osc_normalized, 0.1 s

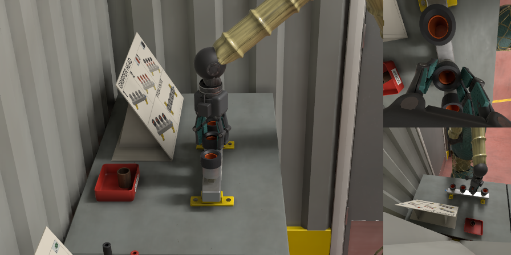R 757 -194 995, 1 0 -100, -66 75 0, 54. Camera 1276 1267 1918, -26 -83 -50, -94 32 -4

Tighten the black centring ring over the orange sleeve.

[0.004, 0.001, -0.001, 0.003, 0.005, -0.183, 0.19]
